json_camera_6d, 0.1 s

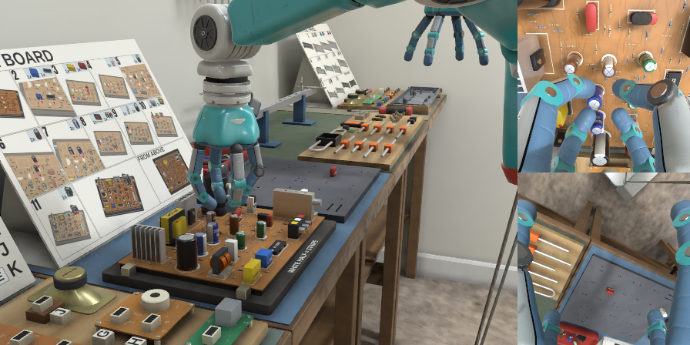R 347 -215 1080, 0 96 27, -64 21 -74, 126, tips 0 -73 123, 72 0 123, 0 72 123, -72 0 123. L -44 34 764, -2 96 28, 92 -9 39, 25, tips 0 19 124, 19 0 124, 0 -19 124, -19 0 123. Base. Camera 296, 0 -96 -27
{"right": {"position": [0.347, -0.215, 1.080], "rotation": [0.767, 0.172, -0.618, -0.642, 0.209, -0.738], "gripper": 0.126, "thumb": [0.000, -0.073, 0.123], "index": [0.072, 0.000, 0.123], "middle": [0.000, 0.072, 0.123], "ring": [-0.072, 0.000, 0.123]}, "left": {"position": [-0.044, 0.034, 0.764], "rotation": [-0.400, -0.267, 0.877, 0.916, -0.092, 0.390], "gripper": 0.025, "thumb": [0.000, 0.019, 0.124], "index": [0.019, 0.000, 0.124], "middle": [0.000, -0.019, 0.124], "ring": [-0.019, 0.000, 0.123]}, "base": [0.000, 0.000, 0.000]}

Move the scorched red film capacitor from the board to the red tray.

{"right": {"position": [0.348, -0.215, 1.080], "rotation": [0.767, 0.173, -0.618, -0.642, 0.208, -0.738], "gripper": 0.126, "thumb": [0.000, -0.073, 0.123], "index": [0.072, 0.000, 0.123], "middle": [0.000, 0.072, 0.123], "ring": [-0.072, 0.000, 0.123]}, "left": {"position": [-0.009, 0.019, 0.792], "rotation": [-0.369, -0.254, 0.894, 0.929, -0.096, 0.356], "gripper": 0.026, "thumb": [0.000, 0.018, 0.124], "index": [0.018, 0.000, 0.124], "middle": [0.000, -0.019, 0.124], "ring": [-0.019, 0.000, 0.123]}, "base": [0.000, 0.000, 0.000]}
